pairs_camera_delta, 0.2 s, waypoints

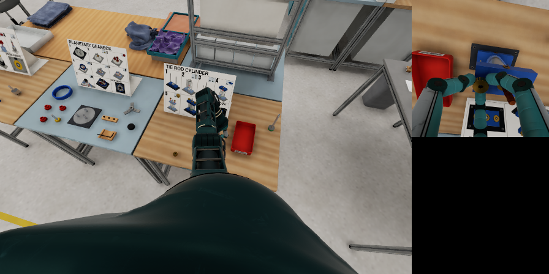R 55 -11 887, 0 50 87, -81 -51 29, 20, tips 0 -18 151, 17 10 151, -16 9 151. Base. Camera 1720, 0 -50 -87

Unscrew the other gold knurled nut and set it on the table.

position x=-1 y=-1 z=-2 rotation rx=+0.0 ry=-13.4 rz=-23.5 grip=-15 thumb thumb_x=+0 thumb_y=+11 thumb_z=-5 index index_x=-16 index_y=-9 index_z=-9 middle middle_x=+13 middle_y=-8 middle_z=-7 | base forward=+0 left=+0 turn_left=+0.0
